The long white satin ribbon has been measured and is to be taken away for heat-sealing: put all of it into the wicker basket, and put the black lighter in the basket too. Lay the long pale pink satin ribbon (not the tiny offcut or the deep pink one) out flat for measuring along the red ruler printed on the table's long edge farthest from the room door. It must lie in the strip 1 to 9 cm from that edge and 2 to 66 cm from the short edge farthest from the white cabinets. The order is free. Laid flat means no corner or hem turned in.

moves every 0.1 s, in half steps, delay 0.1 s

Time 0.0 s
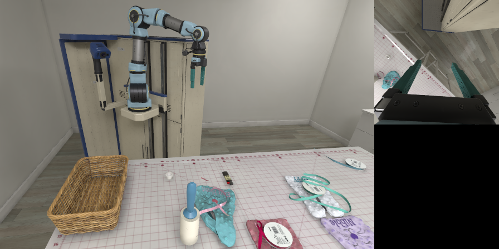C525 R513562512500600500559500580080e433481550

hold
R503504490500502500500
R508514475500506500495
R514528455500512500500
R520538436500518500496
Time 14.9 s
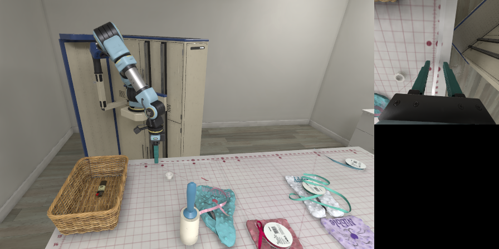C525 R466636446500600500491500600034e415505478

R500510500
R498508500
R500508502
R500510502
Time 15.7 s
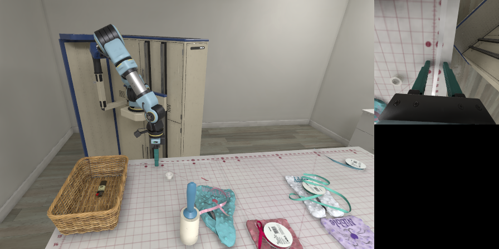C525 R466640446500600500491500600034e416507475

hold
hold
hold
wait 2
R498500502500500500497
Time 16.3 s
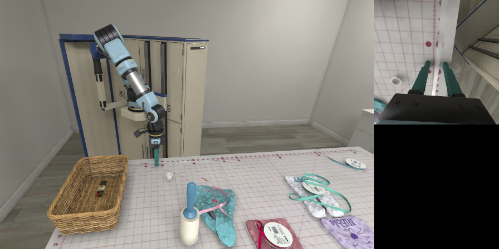C525 R466640446500600500491500600034e416507475

hold
hold
R500500498500500500497
hold
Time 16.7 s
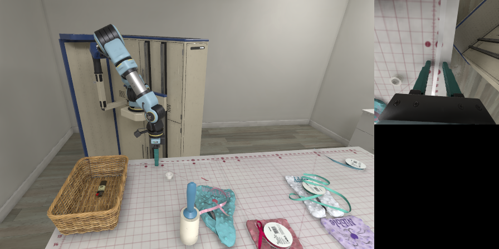C525 R466640446500600500491500600029e416507475

R500500500500500500497
hold
R500500502500500500497
hold
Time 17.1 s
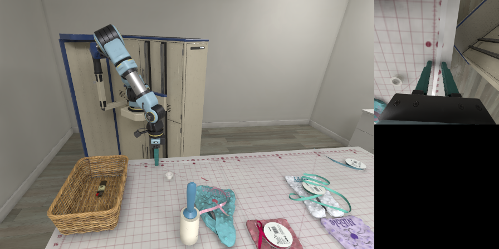C525 R466640446500600500491500600023e416507475

R498500500500500500497
hold
R500500500500500500497
hold
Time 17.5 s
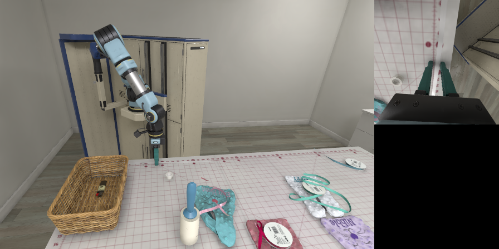C525 R466640446500600500491500600017e416507475

R500500502500500500497
hold
R500500502500500500497
hold
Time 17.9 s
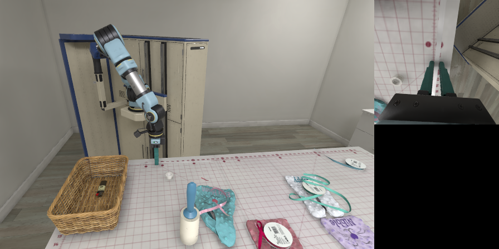C525 R466640446500600500491500600011e416507475

R500500500500500500497
hold
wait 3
R500492500
R500480500
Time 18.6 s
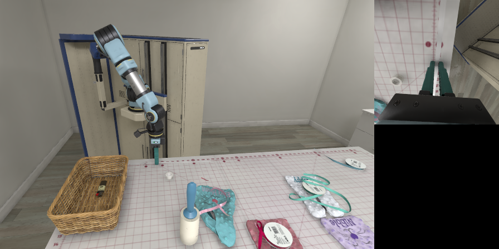C525 R466640446500600500491500600010e416507475

R502466498
R504456498
R504444496
R504430496
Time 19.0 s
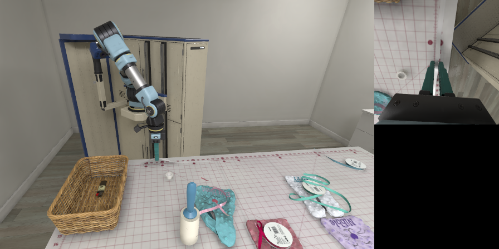C525 R466632446500600500491500600010e415504479

R503416494500504500500
R505406493500506500500e487468549
R505400491500508500500
R505398489502512500500
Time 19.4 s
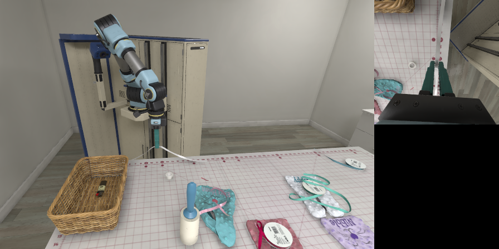C525 R468614444500600499494501600010e412497489

R505396489502516500500
R503400490500520500500
R503400488500526500500
R501400486500530500500
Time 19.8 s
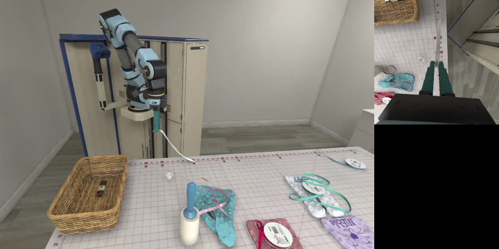C525 R469591441500600499507501600010e413490501

R501404486500530500500e511488529
R498410484502532500500
R494416480502536500500
R492420479500536502500
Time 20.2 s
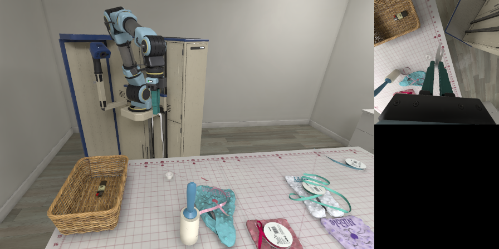C525 R469573438501600500528500596010e416487508

R486426475500536502500
R479434472500536500500
R473446466500536498500
R466454459498534500500
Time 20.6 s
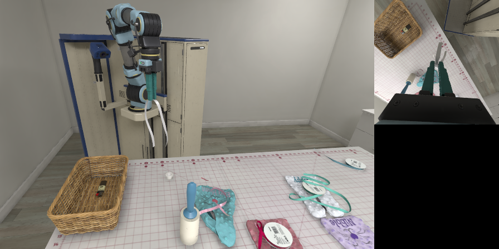C525 R465555432500600499556500583010e418486509

R459464454498534500500
R453472450498534500500
R445480445498532500500
R442488443498530498500
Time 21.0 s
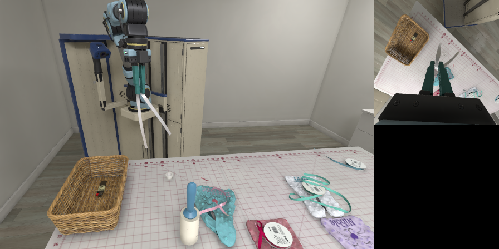C525 R456548421500600498575501566010e416488504

R440492441496530498500e478522462
R438496442496528500500e478524460
R438498440498528500500
R438500440498528500500
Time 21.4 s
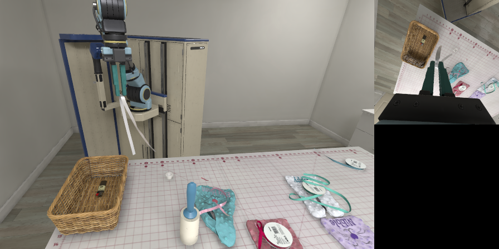C525 R443546408501600496588501548010e412493496

R438500442496528500500
R440498443496526500500
R449498451498524498500
R454500456498522500500
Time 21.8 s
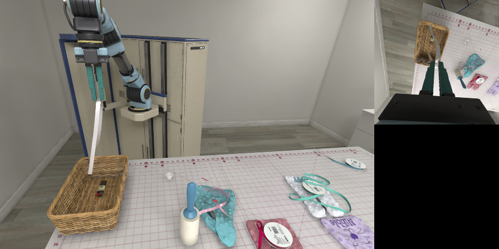C525 R430546395500600495596501529009e410499486

R461500466498516500497
R471500473498512500500
R500498504500500500500
hold
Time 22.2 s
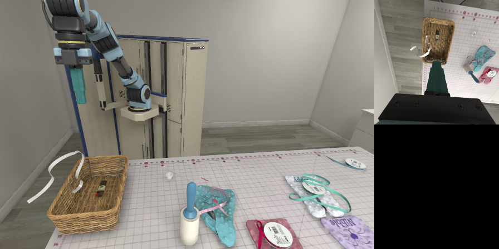C525 R423547388500600494598501518000e409505479

hold
R500500500
hold
hold
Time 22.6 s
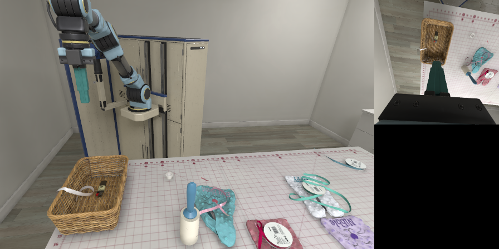C525 R425547390500600494598501520000e409504480

hold
hold
hold
hold
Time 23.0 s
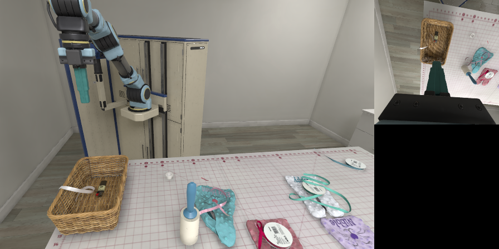C525 R425547390500600494598501520000e409504480

hold
hold
hold
hold
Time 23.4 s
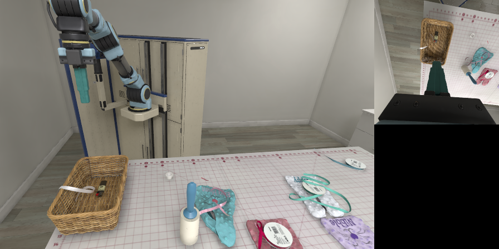C525 R425547390500600494598501520000e409504480

hold
hold
hold
hold
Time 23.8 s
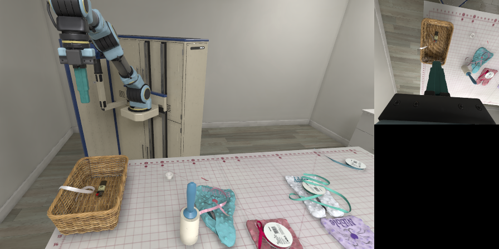C525 R425547390500600494598501520000e409504480

hold
hold
hold
hold
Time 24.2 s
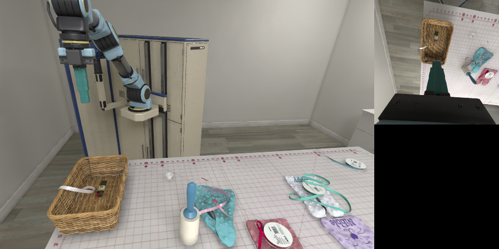C525 R425547390500600494598501520000e409504480

hold
hold
hold
hold
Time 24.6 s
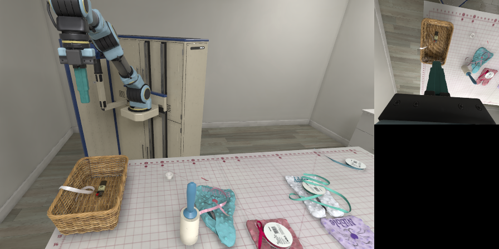C525 R425547390500600494598501520000e409504480

hold
hold
hold
hold
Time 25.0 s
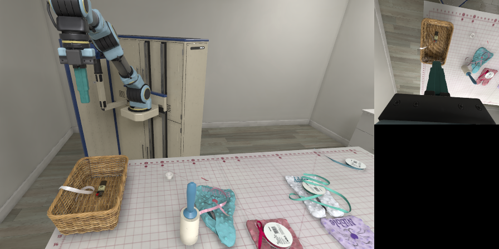C525 R425547390500600494598501520000e409504480

R496510500500506500506
R494524497500514500508
R489542495502522500500
R485556493502530500505
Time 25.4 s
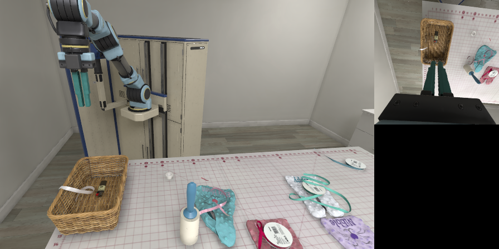C525 R424550389500600494599501513006e409504480

R483566492502534500500
R483568492502536498505
R483568494502536498500
R481568494502536500505
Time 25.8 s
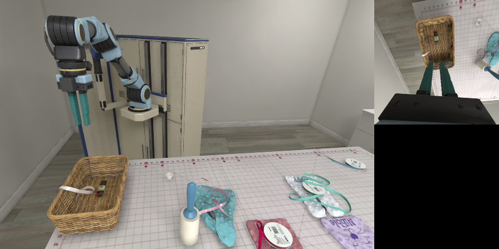C525 R420565387500600496599500487016e407505479

R483568492502536500500e489516485
R485570489502538500506
R483572492502538500500
R485576491502536498503
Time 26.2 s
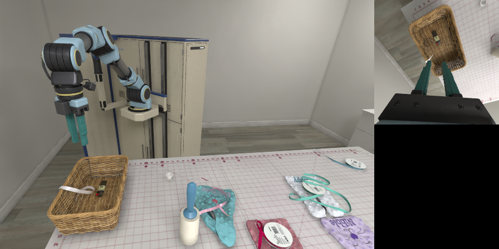C525 R417581385499600499592500460027e405509476

R483580494502532498500
R485586493500526500500
R487586495500516500500
R492580499500508500500e486526481
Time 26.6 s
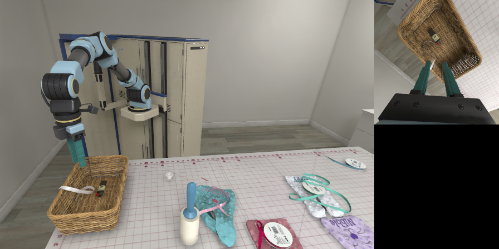C525 R413600383500600500581500441030e404514471

R496562500
R498544502
R498520502
hold
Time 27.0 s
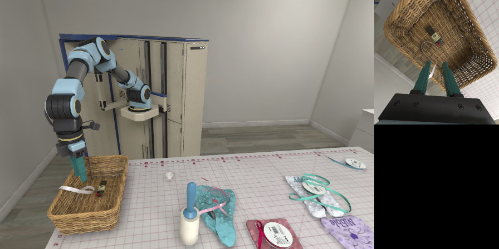C525 R412612383500600500579500439030e402518468

hold
hold
R502516500
R502536498
R504548498
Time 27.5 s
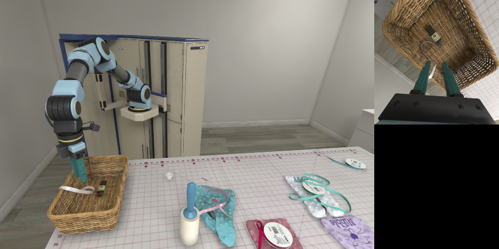C525 R412614383500600500579500439030e402519467

R504550500
R502550502
R500544500
R500538500
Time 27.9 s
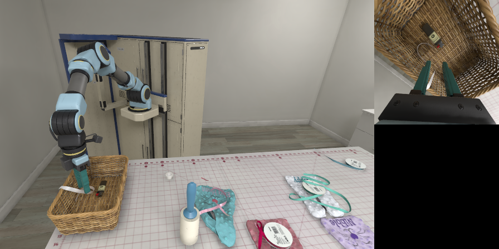C525 R413625383500600500579500439030e402523464

R500532502
R500516502
R500504502
hold
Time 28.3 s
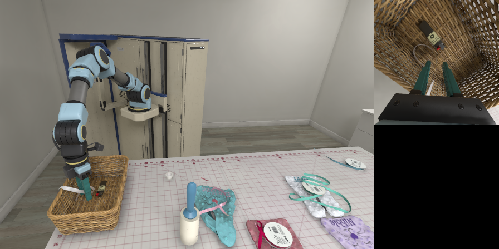C525 R413632383500600500579500439030e402526461

R500498500500500500496
hold
R500498502500500500496
hold
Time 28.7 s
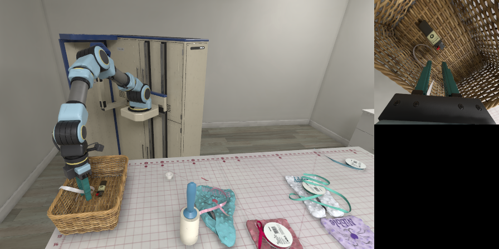C525 R413632382500600500579500439026e402526461

R498498502500500500496
hold
R500498500500500500496
hold
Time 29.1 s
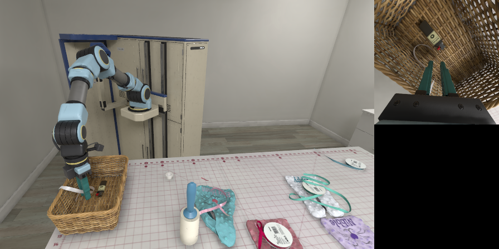C525 R413632383500600500579500439018e402526461

R500498502500500500496
R500498502
R500498502500500500497
hold
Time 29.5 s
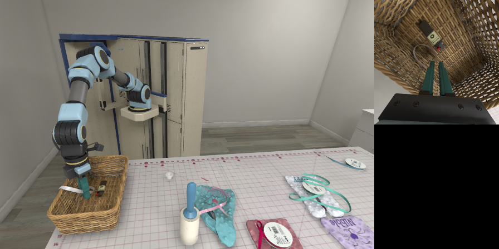C525 R413632382500600500579500439010e402526461

R500498500500500500497
hold
R500498502
hold
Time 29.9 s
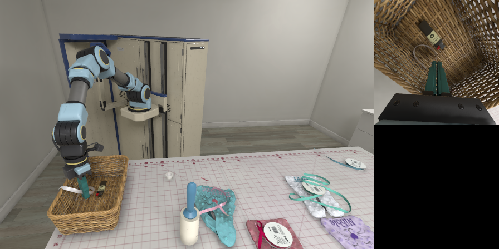C525 R413632382500600500579500439002e402526461

hold
R500498500498500500505
hold
R500498502500500500500
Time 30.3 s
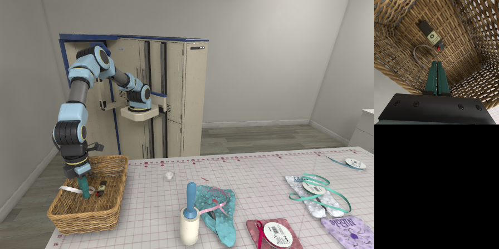C525 R413632382500600500579500439002e402526461

hold
hold
hold
R500490502500498500500
R500480502e493494507
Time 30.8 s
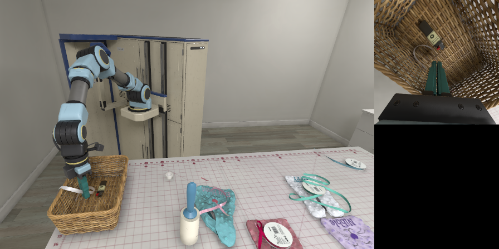C525 R413632383500600500579500439002e402526461

R502468502500496500500
R502460502500492500500
R504448504500490500500
R502438504500490500500
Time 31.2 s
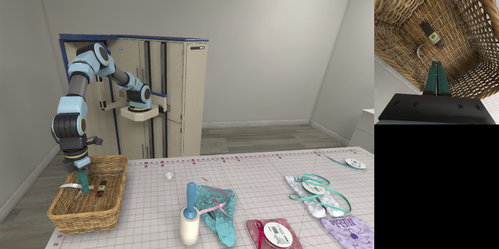C525 R413625383500600500582500443002e402524463

R504434504500490500500
R505434506500488500500
R505434506500488500500
R504432504500488500500
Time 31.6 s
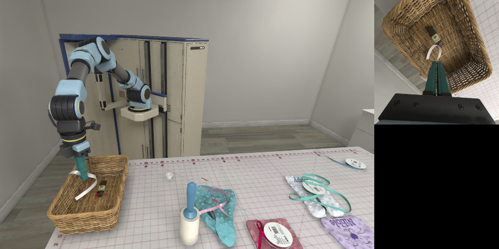C525 R414611383500600499587500450002e403518468

R504432504498488500500
R502432504498488500500e498480520
R502430504496488500500e498480520
R502430504496488502500e504478522
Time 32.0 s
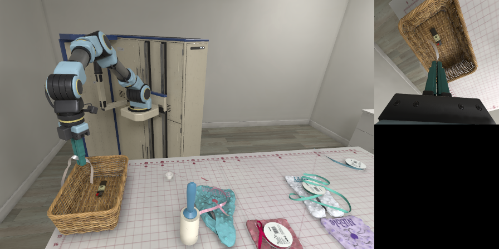C525 R415598384500600498590500457002e403513472

R505430506496488502500e506476522
R505430506494486503500e506476524
R502430504494486503500
R502428504494486503500
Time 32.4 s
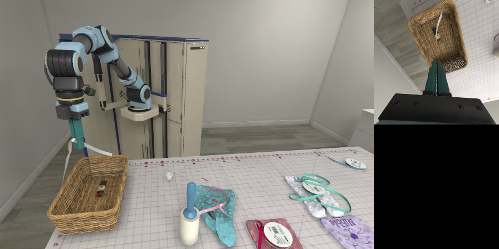C525 R416581385498600494595500467002e404508477

R502428504492488501500
R503430506492488501500
R503430506494486503500
R504428504494486503500
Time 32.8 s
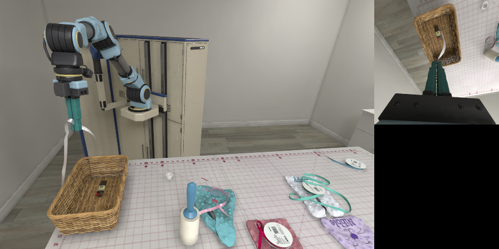C525 R416567386498599489597499476002e406503482

R504428504492486503500
R505430506492486503500
R505430506494488503500
R504428504494488503500
